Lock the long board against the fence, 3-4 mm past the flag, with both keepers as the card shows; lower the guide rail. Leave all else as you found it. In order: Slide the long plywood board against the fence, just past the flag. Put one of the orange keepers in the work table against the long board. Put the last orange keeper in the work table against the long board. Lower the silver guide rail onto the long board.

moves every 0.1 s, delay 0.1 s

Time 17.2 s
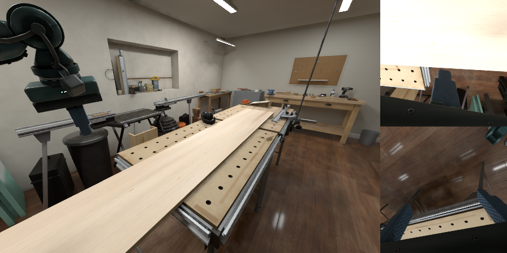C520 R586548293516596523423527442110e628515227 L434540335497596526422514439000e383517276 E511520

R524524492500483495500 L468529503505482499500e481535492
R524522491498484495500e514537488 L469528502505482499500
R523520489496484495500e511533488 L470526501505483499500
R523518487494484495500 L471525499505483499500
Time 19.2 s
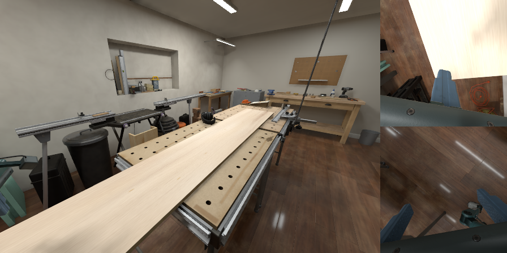C520 R623572269523596515517511402110e633557199 L381586315481597517541524412000e370563241 E511520

L480516482500482496500e502496475
L480516481500482497500e502493474
L481516481499483497500e503491477
L481516481499483496500e503489477
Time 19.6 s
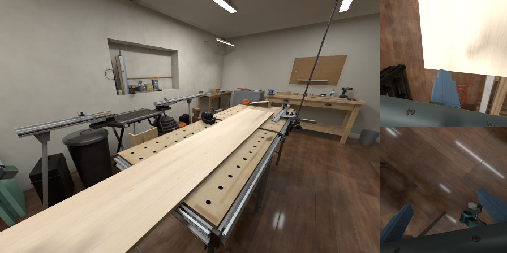C520 R623572269522596515516511402110e632557199 L373592307483598512564520425000e371560230 E511520

L481516483500483496500e504495481
L487511488500488498500e503501489
hold
hold
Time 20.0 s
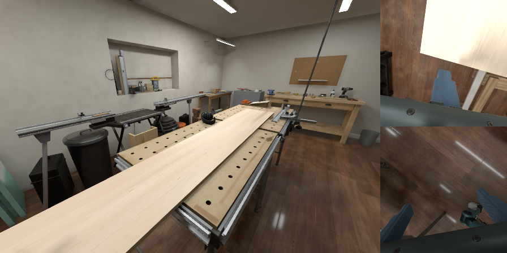C520 R623572269523596515516512402110e633557199 L367597303485598509576517437000e372559225 E511520

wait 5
R499500500
hold
hold
hold
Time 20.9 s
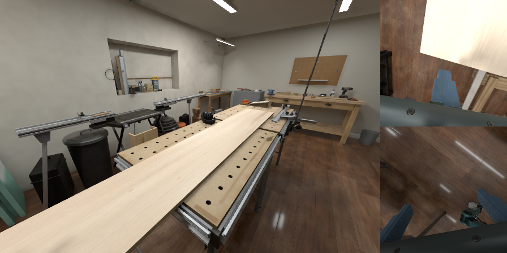C520 R623572269523596515516512402110e633557199 L367597303485598509576517437000e372559225 E511520

L497515493
L495529487
L495535485e507506481
L497532488
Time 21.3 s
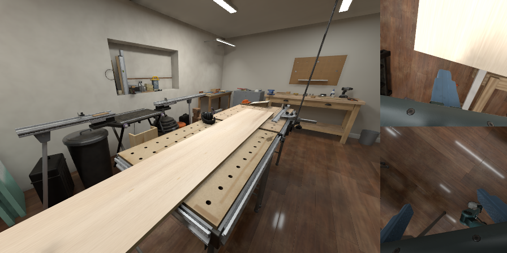C520 R623572269523596515516512402110e633557199 L366606299485598509576517437000e374560219 E511520

L500529496
L503523503
L506514508
L508505509
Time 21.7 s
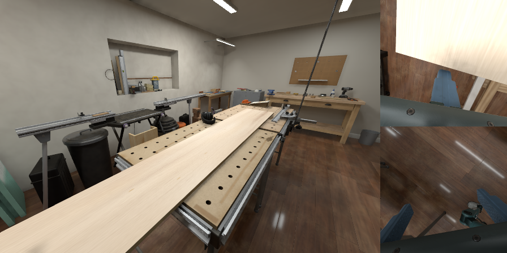C520 R623572269523596515516511402110e633557199 L367616299485598509576517437000e374560219 E511520

L508501509
L508500508
L509500509e498503508
L511500511
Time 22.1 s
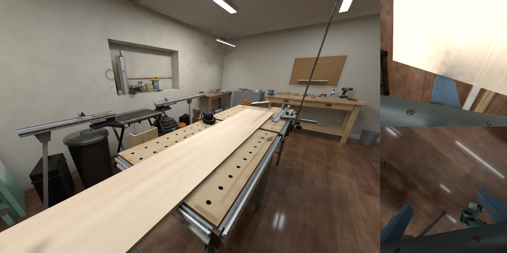C520 R623572269523596515516512402110e633557200 L369616301484598508577517438000e373560222 E511520

hold
R502501502500500500500 L511500511501502499500
hold
L511500511
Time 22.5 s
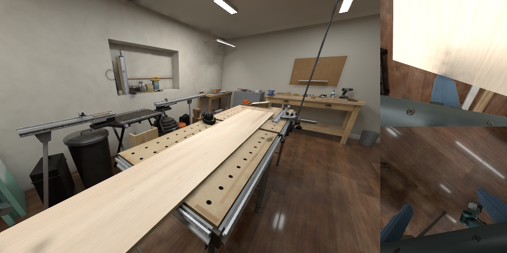C520 R623572269523596516516512402110e633557200 L369616301483598507577517438000e373560223 E511520

hold
L511500512
L512500513
L513500513
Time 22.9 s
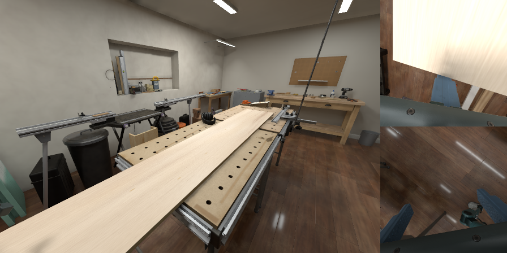C520 R623572269523596516516512402110e633557200 L369616301483598506577517438000e373560224 E511520

L514500514
L514500514
L514500514
L514500514
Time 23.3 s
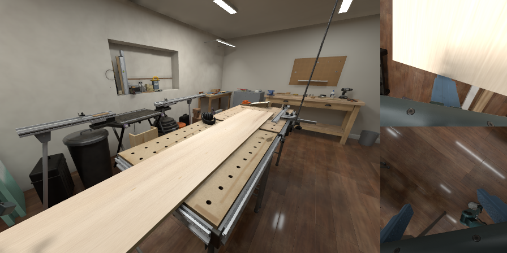C520 R623572269523596516516512402110e633557200 L370616302483598506577517438000e373560225 E511520

L515500515
L515500515
L515499515
L515499515
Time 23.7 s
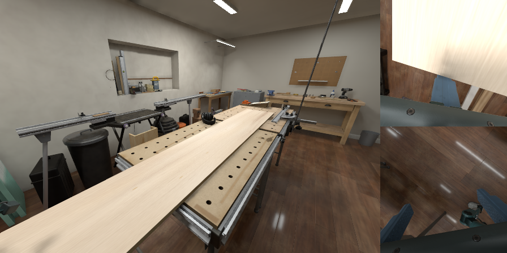C520 R623572269523596516516512402110e633557200 L371617303483598506577517438000e372560226 E511520

L515499515
L515499515
L515499515
L515499515
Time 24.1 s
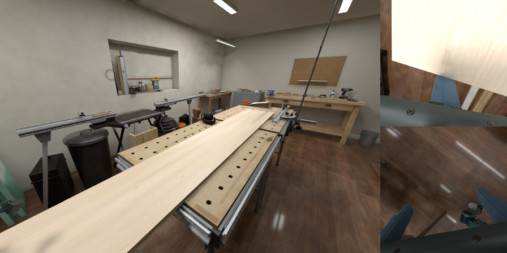C520 R623572269523596516516512402110e633557200 L373617304483598506577517438000e372559227 E511520

L515499515
L515499515
L515498515
L515498515
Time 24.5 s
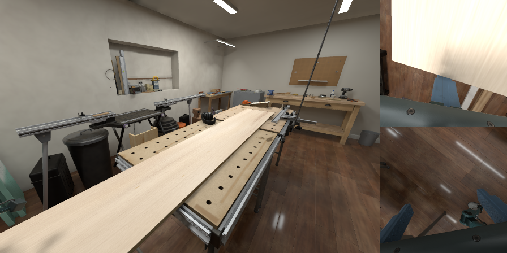C520 R623572269523596516516512402110e633557200 L374617305483598506577517438000e372559228 E511520

L515498515
L515498515
L514498515
L514498515
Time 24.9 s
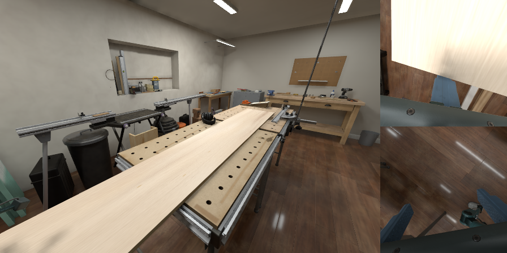C520 R623572269523596516516512402110e633557200 L375617306484598506577517438000e371559229 E511520

L514498515
L515498515
L515498514
L515498514
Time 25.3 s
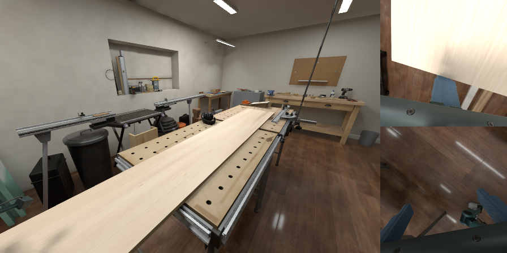C520 R623572269523596516516512402110e633557200 L376617307484598506577517438000e371558231 E511520

L514498514
L514498514
L514498515
L514498515
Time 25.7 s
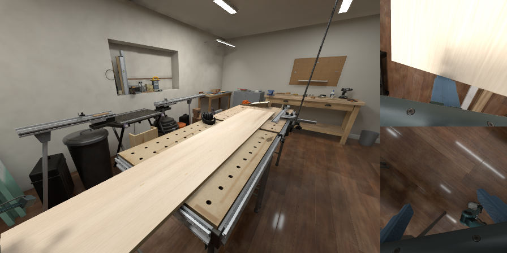C520 R623572269523596516516512402110e633557200 L377617308484598506577517438000e371558232 E511520

L514498515
L514498514
L515498514
L515498514
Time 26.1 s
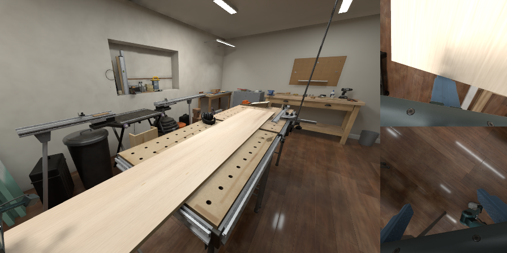C520 R623572269523596516516512402110e633557200 L379617309484598506577517438000e371558233 E511520

L514498514
L514498514
L514498514
L514498514
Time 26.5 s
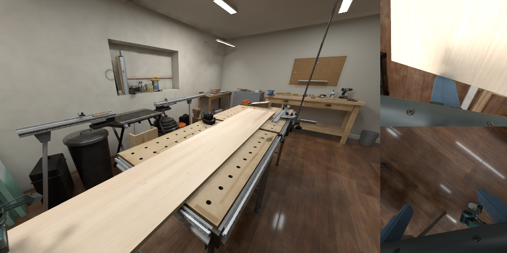C520 R623572269523596516516512402110e633557200 L380617310484598506577517438000e370558235 E511520

L514498514
L514498514
hold
hold
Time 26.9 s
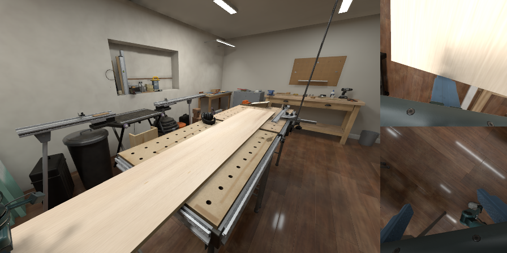C520 R623572269523596516516512402110e633557200 L381617311484598506577516438000e370557236 E511520

L511498512
hold
R501502502
hold
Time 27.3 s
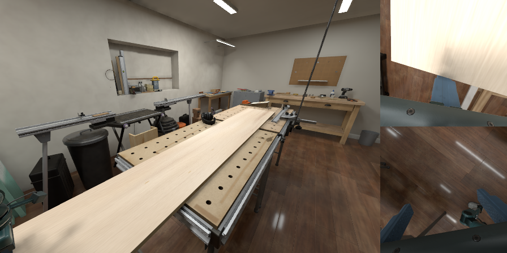C520 R623572269523596516516512402110e633557200 L381617311484598506576516438000e370557236 E511520

L510498510
L511498511e500504507
L512498512e499502506
L513498513e499500508
L513498513
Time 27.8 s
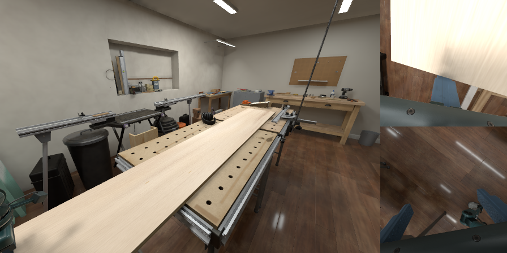C520 R623572269523596516516512402110e633557200 L382617311484598506577516438000e370558237 E511520

L513498514
L513498514
L514498514
L514498514
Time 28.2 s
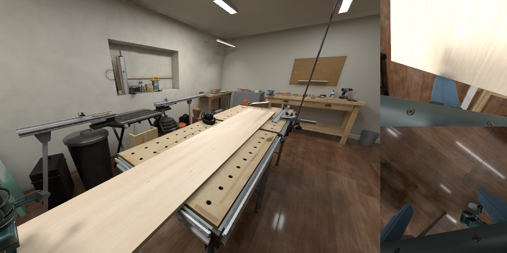C520 R623572269523596516516512402110e633557200 L383617312484598506577516438000e370558238 E511520

L514498514503502499500
L514498514
L514498514
L515498514
